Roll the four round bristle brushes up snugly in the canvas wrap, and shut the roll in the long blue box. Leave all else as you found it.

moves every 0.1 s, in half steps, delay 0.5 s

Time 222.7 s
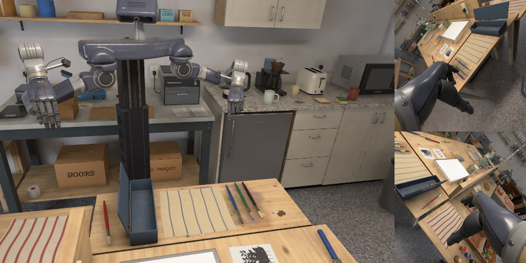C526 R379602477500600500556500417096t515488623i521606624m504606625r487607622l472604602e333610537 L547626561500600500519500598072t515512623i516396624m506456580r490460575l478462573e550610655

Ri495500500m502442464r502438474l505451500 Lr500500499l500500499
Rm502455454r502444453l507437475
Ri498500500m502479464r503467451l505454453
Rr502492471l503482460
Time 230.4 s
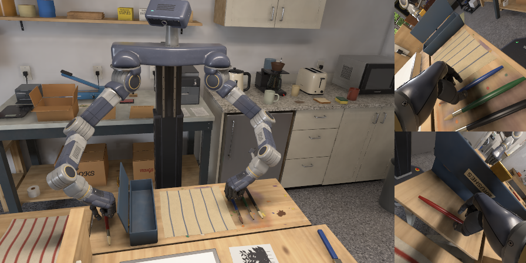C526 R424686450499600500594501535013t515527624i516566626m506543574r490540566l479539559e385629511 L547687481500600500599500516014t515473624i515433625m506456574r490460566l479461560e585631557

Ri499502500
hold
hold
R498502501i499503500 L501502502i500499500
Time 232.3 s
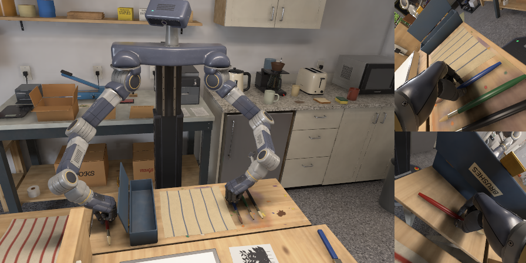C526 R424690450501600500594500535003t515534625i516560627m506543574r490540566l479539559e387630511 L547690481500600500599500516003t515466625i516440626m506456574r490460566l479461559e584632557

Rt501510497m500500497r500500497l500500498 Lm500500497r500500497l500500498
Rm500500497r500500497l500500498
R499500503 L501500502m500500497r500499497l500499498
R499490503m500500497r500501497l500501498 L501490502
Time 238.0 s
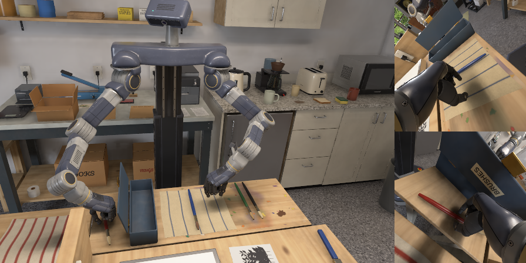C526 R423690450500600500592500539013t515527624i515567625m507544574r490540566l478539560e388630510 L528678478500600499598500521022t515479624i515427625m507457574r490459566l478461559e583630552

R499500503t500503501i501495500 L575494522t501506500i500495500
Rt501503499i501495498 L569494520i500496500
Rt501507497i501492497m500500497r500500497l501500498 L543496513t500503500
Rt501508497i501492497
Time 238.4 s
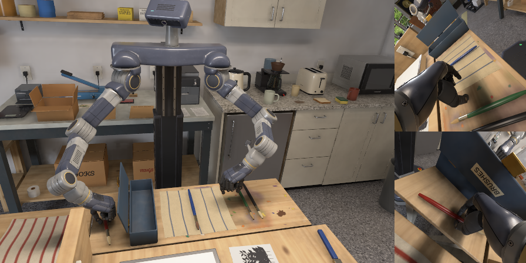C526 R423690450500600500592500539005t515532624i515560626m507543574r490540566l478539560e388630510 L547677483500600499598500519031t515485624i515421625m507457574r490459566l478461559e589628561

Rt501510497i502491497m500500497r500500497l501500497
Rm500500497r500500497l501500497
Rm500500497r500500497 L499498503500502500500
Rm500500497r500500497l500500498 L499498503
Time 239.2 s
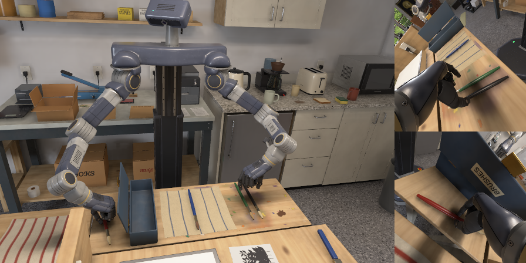C526 R423690450500600500592500539003t515533624i517557625m507544571r490540562l479539557e388630510 L563676487500600500598500519040t515491624i515415625m507457574r490459566l478461559e591626565

Rm500500497l500501498
hold
R499494503i500491498m500501498r499501499l500501499 L498512501
R499486503 L498534501
R498468501 L499548503
R496450502r500502499l500501499 L499548503e491512496
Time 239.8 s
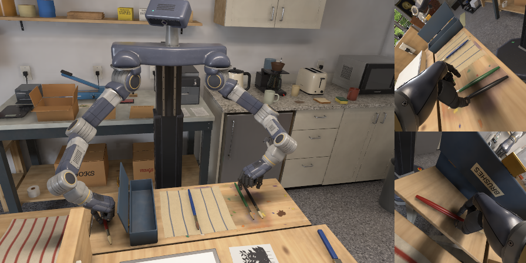C526 R423690450500600500592500539003t515533624i517557625m507544565r490541557l479540553e388630510 L563676488500600500598500518040t515491624i515415625m507457574r490459566l478461559e591626565

R492434502499502503500e480476497 L499542503
R484420499498502505500e477468494 L498534501500498500500
R476410497497502508500e476464492 L499524503t500497500i500503500
R470408495497504508500e478460489 Lt500492500i500507500m500500499r500500498l501500499
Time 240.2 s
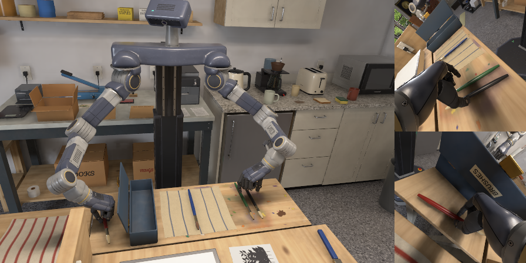C526 R423687450500600500592500539003t515533624i516557626m507545563r490541556l478541551e387629510 L563682487500600500598500518040t515491624i515415625m507457574r490459566l478461559e589629565

R469408496497504508500e480456488 Lt500494500i500505500m500500501r500501500l501500500
R471406497498502510500 Lt500498500i500502500
R484406499497504511500 Lt500495500i500506500m500500499r500500499l500500499
R502408504497504511500e482440487 Lt500497500i500504500m499500500r500500501l500500501
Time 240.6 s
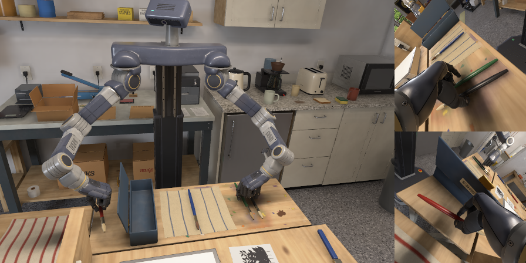C526 R420673449497600499593503538003t515533624i516557626m507545563r490543556l478542551e383625510 L563690488500600500598500519040t515491624i515415625m507457574r490459566l478461559e588630565

R532424513498504513500e488446486 Lt500496500i500505500
R565448520496506514500e504468482 Lt500496500i500504500m500500501r500500501
R588474526497504511500 Lt500499500i500502500
R594490528498504510500 L500502500t500494499i500507499m500500498r500499498l500500498
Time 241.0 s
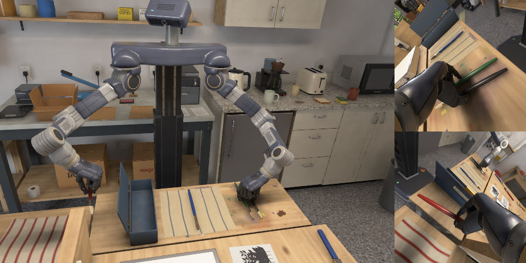C526 R414653448490599497593510535003t515533624i516557626m507545563r490543556l478542551e378616509 L563690488500600500598500519032t515486624i515420625m507457574r490460566l479461559e588631565

R596498528498504510500 Lt500499500i500502500m500499500r500499500l500500499
R596500528497504508500e537500471 Lt500495499i500505499m500500499r500500499l500500499
R595500529497502506500e541496470 Lt501493499i501507499m500500497r500500497l500500497
R594500528496502509500e546492467 Lt500493499l501500497
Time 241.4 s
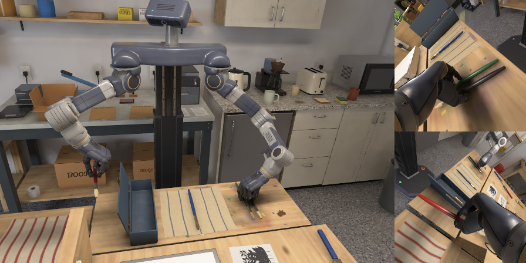C526 R423639451480598494593520531003t515533624i516557626m507545563r490543556l478542551e376607506 L563690488500600500598500519024t515481624i515426625m506457574r490460566l479461560e588631565

R594502528496504509500e554490465 Lt500503501i500496501m500500502r500500501l500500502
R594504528497504508500e559492467 Lt499505501i499493501m500500502r500500502l500500502
R594514528497504508500e565494468 Lt499506501i499493501m500500502
R574520520497502506500 L499500503t500502500i499495500m500500501r500500501l500500501
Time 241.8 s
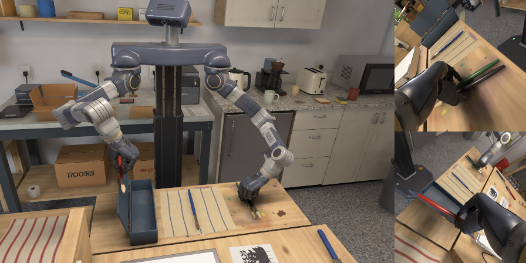C526 R444638456473596494592527528003t515533624i516557626m507545563r490543556l478542551e383607500 L563691487500600500598500519019t515477624i515430625m506456573r490459565l479461559e588631564

R535510511 Li499495501r500500501
hold
hold
R496500502 L496498502
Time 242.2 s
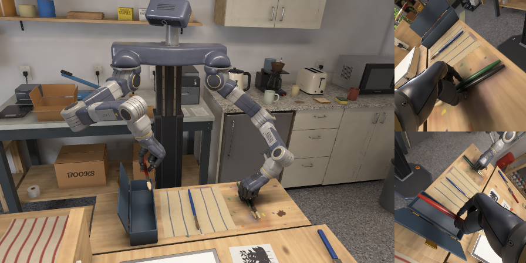C526 R464639462466594492590535526003t515533624i516557626m507545563r490543556l478542551e394605493 L563691487500600500598500519020t515478624i516429625m506457573r490460565l478461559e588631564

R499500503500500500500
Li500500499
Li500502499
R498498501
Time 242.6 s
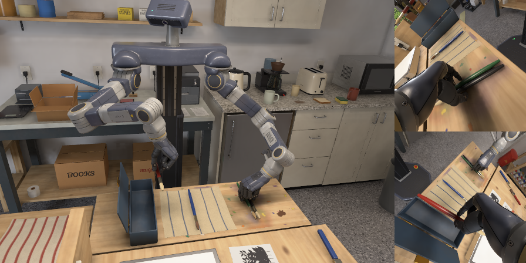C526 R471641464464593491590537525003t515533624i516557626m507545563r490543556l478542551e401605490 L563690488499600500598501519023t515479624i515426626m506457574r490460566l478461559e588631564

Li500502500
R517516507499500503500
R545540512498502505500
R561556517497504508500
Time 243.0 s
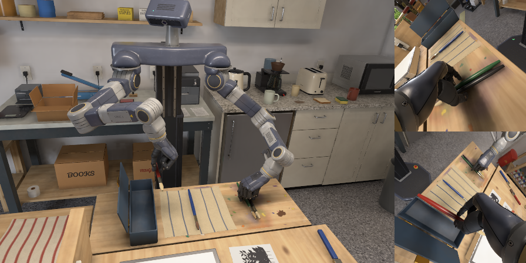C526 R472642464464593491590537525003t515533624i516557626m507545563r490543556l478542551e401605490 L563690488500600500598500519023t515479624i515426625m506457574r490460566l478461559e588631565

R566558517496504509500
R564558518497502508500
R561556517497502506500e563510494
R561556517497504506500e564510498
R563556517497504506500e571512501
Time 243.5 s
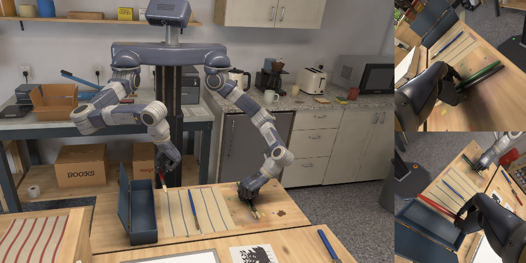C526 R478647465461592491589540523003t515533624i516557626m507545563r490543556l478542551e408607489 L563690488500600500598500519022t515479624i515427625m506457574r490460566l478461559e588631565

R563558517497502506500e573510505
R563558517497502506500
R561556517497504506500
R560556516497504506500
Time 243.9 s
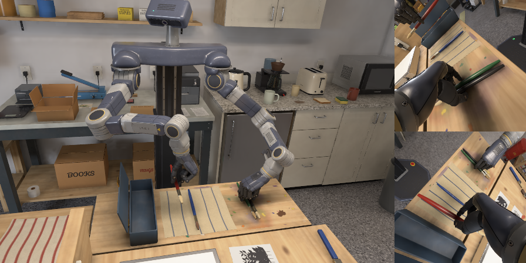C526 R490659468456589491587545521003t515533624i516557626m507545563r490543556l478542551e418610487 L563690487500600500598500519022t515479624i515427625m506457574r490460566l478461559e588631565

R541538513498502505500
R515514508
hold
R496498500
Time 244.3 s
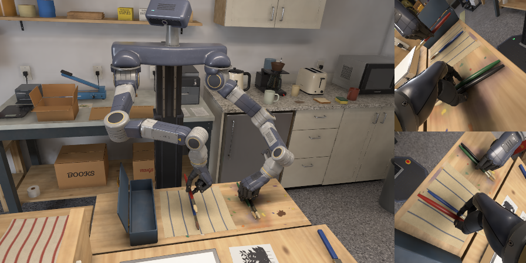C526 R504671471450586490584551518003t515533624i516557626m507545563r490543556l478542551e434612488 L563690487500600500598500519022t515479624i515427625m506457574r490460566l478461559e588631565

hold
hold
hold
R487520500497502499500
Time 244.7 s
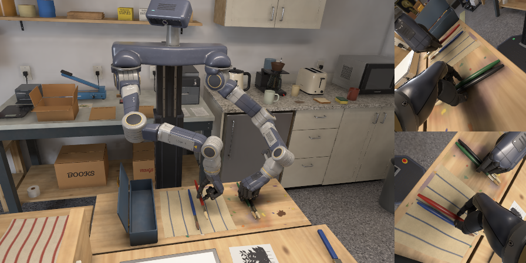C526 R514680473446583490582555516003t515533624i516557626m507545563r490543556l478542551e446614492 L563691488499600500598500519022t515479624i515427625m506457574r490460566l478461559e588631565

R476540497497504499500
R478542498
R491528500t501506498i501493497
R496514502t500502499i500498499
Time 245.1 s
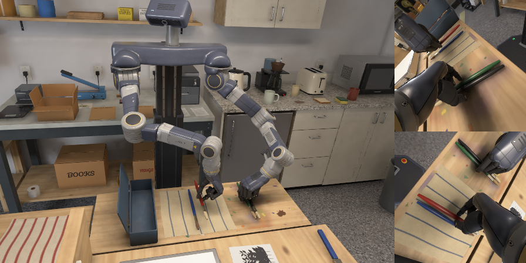C526 R513680473446584490582555516003t515533624i516557626m507545563r490543556l478542551e446614492 L563690487500600500598500519022t515479624i515427625m506457574r490460566l478461559e588631565

R496502502t500499500i500501500
R491496500t500498500i500502500
R488494499t500497500i499503500
R488496499t500496500i499504500
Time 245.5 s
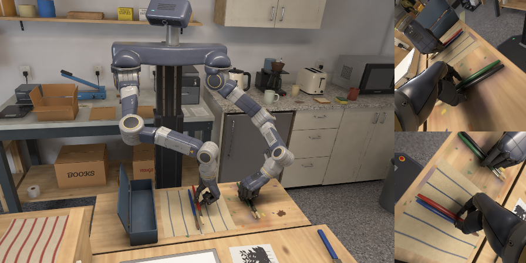C526 R510686472446584490583555514003t515533624i516557626m507545563r490543556l478542551e444617492 L563690488500600500598500519022t515479624i515427625m506457574r490460566l478461559e588631565

R489498501t500495500i499508499m500499505r500498504l501498504
R492498502501498502500t500498500i499505499m500499504r500499504l500499503e498494496
Rt500501500m500499508r500498507l501498506e503492496
R498498501500500500500r500500504
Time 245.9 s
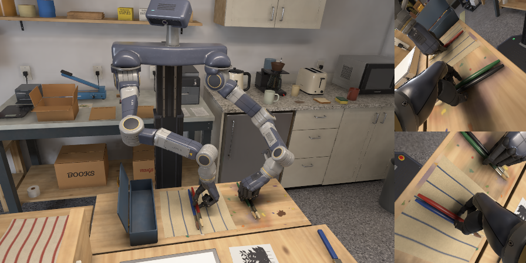C526 R509688472446584490583555514006t515531624i516559626m507545563r490543556l478542551e442618493 L563690488500600500598500519022t515479624i515427625m506457574r490460566l478461559e588631565

Ri500499500m499501504r500500504l500500502
Ri500499500m499500502r500500502l500500502
Rm500500502r500500502
R496498502m500500502
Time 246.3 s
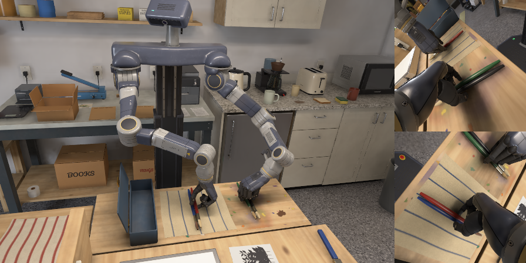C526 R508688472446584490582555514013t515526624i515565625m507544566r490542559l478540553e441618492 L563691488500600500598500519022t515479624i515427625m506457574r490460566l478461559e588631565

Rm500500502r500500502l500500501
R496500502m500500502r500499501l501500501
Rr500499501
R496498502
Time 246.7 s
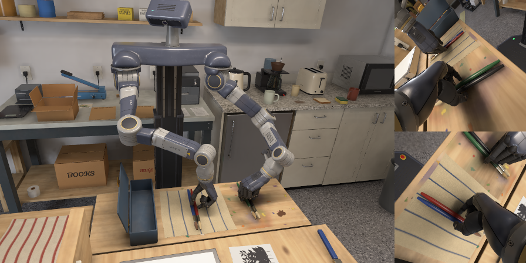C526 R508688472446584490582555515011t515528624i515566625m506544572r490541564l478540557e442617492 L563690488500600500598500519022t515479624i515427625m506457574r490460566l478461559e588631565

Rl500500501
R496486502
R497464504501500497500 L496500500
R484454517502500490500t500499500i500501500 Lt500496500i500505500
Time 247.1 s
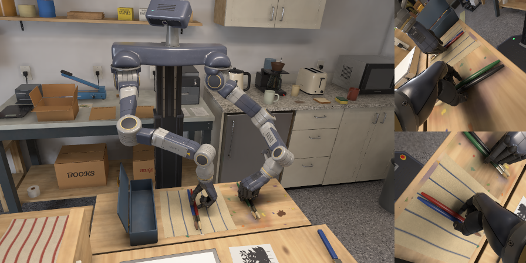C526 R508688472446584490582555515011t515528624i515566625m506543574r490541566l478539559e441617492 L563690488500600500598500519022t515479624i515427625m506457574r490460566l478461559e588631565

R456462541504500478500
R434476560506500468500t500498500e368536511 Li500505500
R424484567508500464500 Lt500496500i500506500
R424486567508500464500i500501500 L498500501i500505500
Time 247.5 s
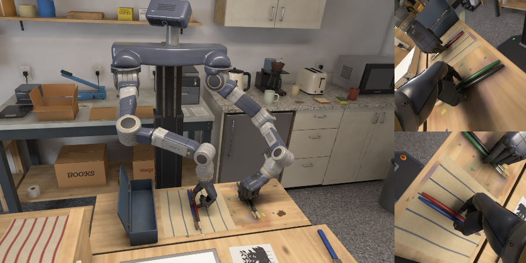C526 R508686472446584490582555515011t515528624i515566625m507543574r490540566l479539560e441617492 L563691487500600500598500519022t515479624i515427625m506457574r490460566l478461559e588631565

R425488569508500464500 Lt500496500i501506500
R427490568508500464500t500498500i500502500e379554597 Lt500501500i500502499
R429490567508500464500e392546613 Lt500496499i501506498r500500499
R430490564508500464500i500502500e398526619 Lt500492498i501510497m500500497r500500497l501500497
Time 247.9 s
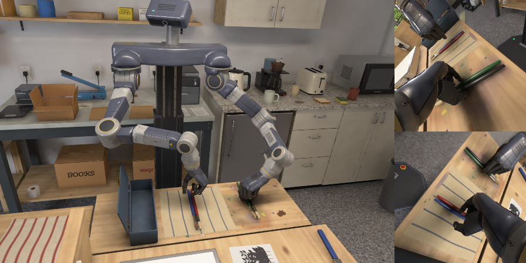C526 R497679483466594493592535516013t515527624i515567625m507543574r490540566l479539560e415623494 L563690487499600500598500519016t515475624i515431626m506457574r490460566l478461559e587631564

R432490563508498464500e399492612 Lt501488497i502511497
R440492554507500471500e420480597 Lm500500497r500500497
R466496529504500486500e461488555 Li501510498m500500497r500500497l501499497
Re490496512 Lm500500497
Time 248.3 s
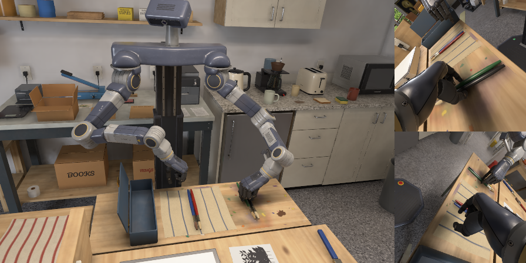C526 R482676498493600498598507517015t515525624i515568625m506543574r490540566l479539560e388635515 L563690487499600500598501519014t515475624i515434625m506457574r490460566l478461559e587631564

Lm500500497r500500497
Lm500500497r500500497l500500498
Lm500500497l500500498
R499500503 Lm500500497r500499497l500500498
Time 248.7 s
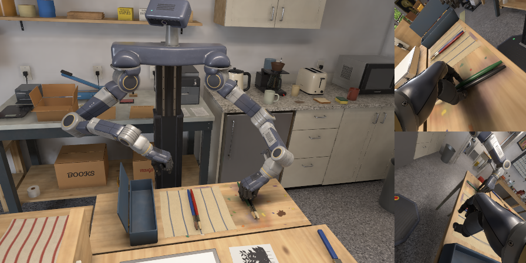C526 R471674508513599502598486517016t515525624i515569625m506543574r490540566l479539560e373634533 L563691487500600500598500519013t515473624i516435625m506457571r490460563l479461557e587631564

Lm500500497l500499498
Lm500499498
Lr499499499
Lm500499499r499499499l500499499
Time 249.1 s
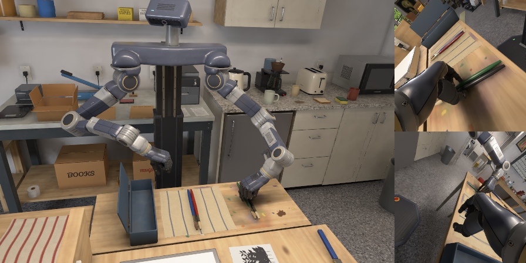C526 R471674508513599502598486518016t515525624i515569625m506543574r490540566l479539560e372633535 L563690487499600500598501519013t515473624i515435625m507457566r490460559l479460553e587631564

Lm500499499r499499499
Lr500498499
hold
Lr500499500
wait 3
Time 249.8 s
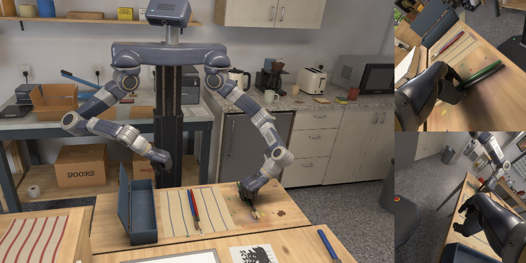C526 R471674508513599502598487518016t515525624i515569625m506543574r490540566l479539560e372633535 L563690487500600500598500519013t515473624i515435625m507455563r490457556l478458551e587631564

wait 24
L498490501
L498478501
L496462502
L487452500
L460462492i502511497
L432480482e496498475
L416490479500502500500e489500467
R498500501 L414492478e486502465
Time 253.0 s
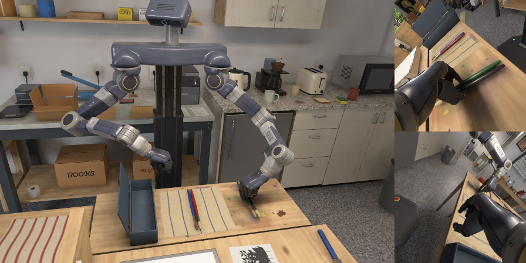C526 R471674508513599502598487518016t515525624i515569625m506543574r490540566l479539560e372633535 L563688487500600500598500519013t515473624i515435625m507455562r490457556l478458551e588630564

L414494478e482504462
L415494479e481504460
L417494480e480502458
L417494480498502501500e477500456
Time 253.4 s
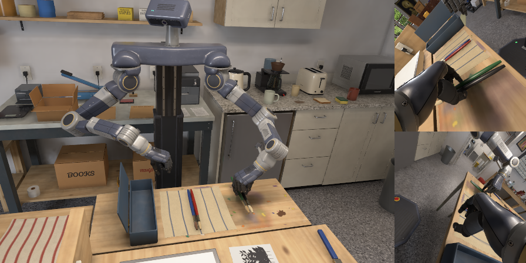C526 R471674508513599502598487518016t515525624i515569625m506543574r490540566l479539560e372633535 L550681484500600500598500518013t515473624i515435625m507455562r490457556l478458551e588629560

L416494479e473500453
L416494479e469498451
L416494479t502490498e468496449
L422494480
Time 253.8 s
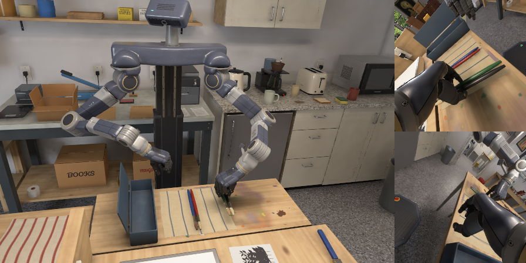C526 R471675508513599502598487518016t515525624i515569625m506543574r490540566l479539560e372633535 L534680479500600500598500518013t515473624i515435625m507455562r490457556l478458551e585629554

L451496489i501510497
hold
hold
L502498504500502500500t500489497
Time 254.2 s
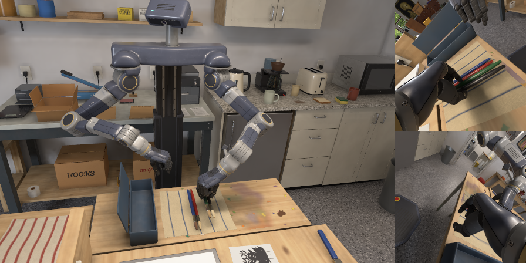C526 R471674508513599502598487518016t515525624i515569625m506543574r490540566l479539560e372633535 L515679474500600500599500517013t515473624i515435625m507455562r490457556l478458551e579629544

hold
L501498502500500500500
hold
hold
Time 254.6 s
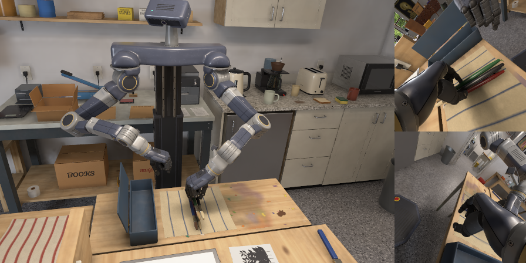C526 R471674508513599502598487518016t515525624i515569625m506543574r490540566l479539560e372633535 L507678472500600500599500517014t516474624i515435625m507455562r490457556l478458551e575629538

hold
hold
hold
hold
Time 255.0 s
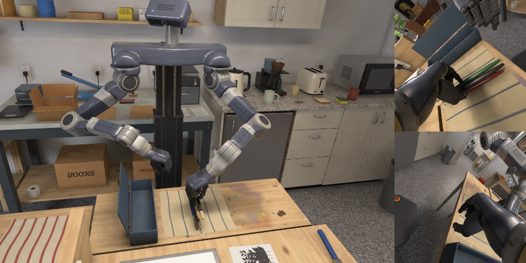C526 R471674508513599502598487518016t515525624i515569625m506543574r490540566l479539560e372633535 L507678472500600500599500517013t516473624i515435625m507455562r490457556l478458551e575628538

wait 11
Lt500490497
hold
hold
Lt500490498
hold
hold
hold
hold
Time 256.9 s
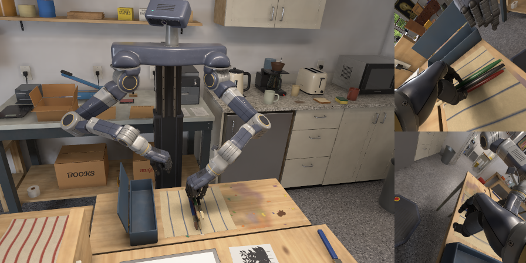C526 R471674508513599502598487518016t515525624i515569625m506543574r490540566l479539560e372633535 L507678472500600500599500517013t516473624i515435625m507455562r490457556l478458551e575629538

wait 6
L494522501
L488542499500498500500
L491540500
L496526502t500492498i501508498
Lt500497500i500503500
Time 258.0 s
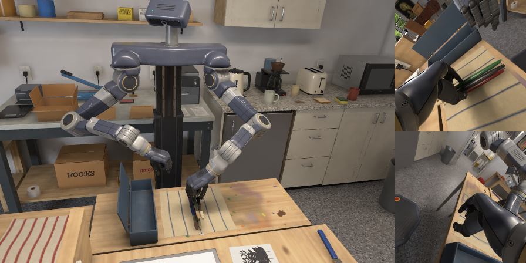C526 R471674508513599502598487518016t515525624i515569625m506543574r490540566l479539560e372633535 L507678472500600500599500517014t515473624i515435625m507455562r490457556l478458551e575629538

Lt500501500i500499500
L501498502t500502500i500498500
Lt500503500i500497500
Lt500504500i500496500
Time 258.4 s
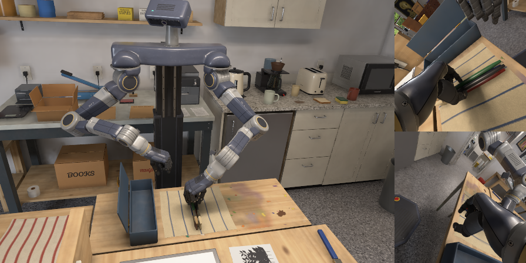C526 R471675508513599502598487518016t515525624i515569625m506543574r490540566l479539560e372633535 L505686471500600500598500518014t515473624i515435625m507455562r490457556l478458551e572632538

Lt500504500i500495500m500501505r500502504l500502504
Lm500501506r500501503l500501503
Lm500500506r500502507l501502506
Li500499500m500500506r500500504l501501503
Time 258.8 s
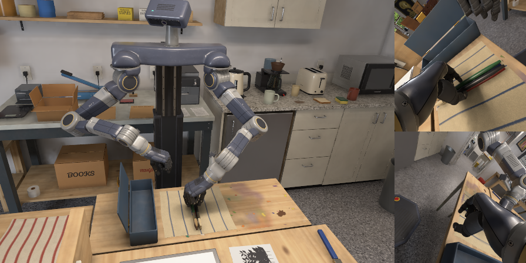C526 R471674508513599502598487518016t515525624i515569625m506543574r490540566l479539560e372633535 L505687472500600500598500518017t515475624i515433625m507455562r490457556l478458551e572632538

Lm500500505r500500504l500500502
Lm500501505r500500502l500500502
Lm499500502r500500502l501501502
Lm499500501r500500502l501501503
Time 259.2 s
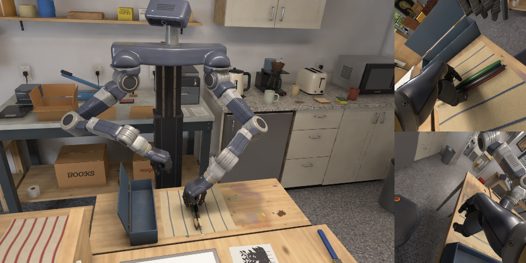C526 R471675508513599502598487518016t515525624i515569625m506543574r490540566l479539560e372633535 L505687472500600500598500518022t515479624i515428625m507456567r490458559l478460554e572632538

Lr500500502
R501500497 L499494503m500500501r500501501
R507508467 L498468501r500501501
R516518435 L494444492499500498500i500501500e508470480
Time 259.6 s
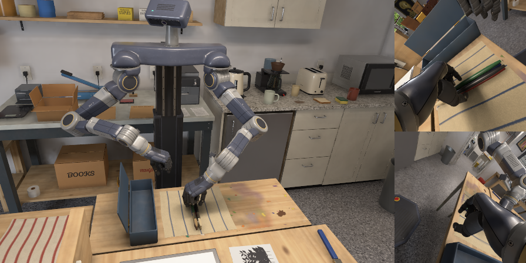C526 R471674508513599502598487518016t515525624i515569625m506543574r490540566l479539560e372633535 L505687472500600500598500518023t515479624i515427625m507456573r490459563l478460557e572632538

R520522422500498500500 L474454464502500495500t500495499i500506499m500500499r500500499l500500499e484460448
R519522424 L452480435503500492500t500498500i500503500m500499500r500501500l500499500e447458421
R509512452 L439498419502498490500t500497500i500504500m500500499r500500499
R501502484499500498500 L436504416501498488500i500501501m500500501r500500501l500500501
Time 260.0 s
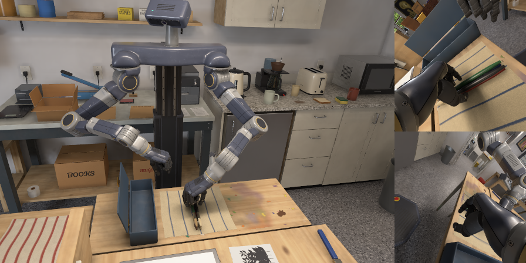C526 R472675505513599502598487517016t515525624i515569625m506543574r490540566l479539560e373634533 L505684472500600500598500517023t515480624i515427625m506457574r490459566l479461559e572631538

R499498503 L439506423501500488500t500498500i500503499
L445504430501500488500t501493499i501508498m500500498r500500498l500500498
L460504451500498491500t500500501i500499500m500500501r499500500l501500500
L483502480t500501501i500497501m500500501r500500501
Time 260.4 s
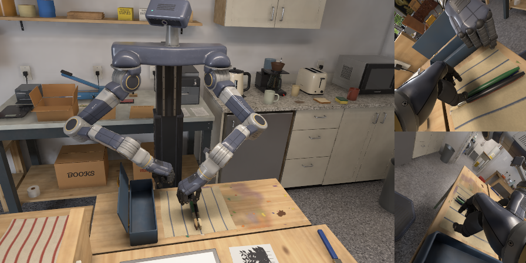C526 R475679491513599503597487518016t515525624i515569625m506543574r490540566l479539560e379634524 L498678461504600501598495518019t515477624i515430625m506456574r490460566l479461559e568624528

Lr500500501l500500501
L505498502
hold
hold
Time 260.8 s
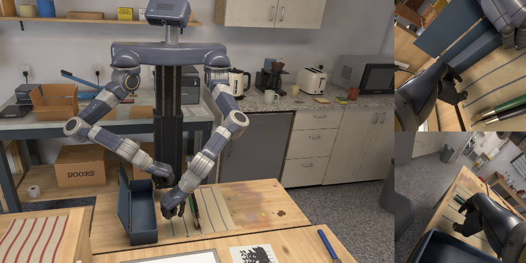C526 R475679490514599503597486519016t515525624i515569625m506543574r490540566l479539560e380634523 L486679445513599504597487518012t516473624i516435624m506457573r490460565l478461559e545616512

hold
hold
hold
R504500503
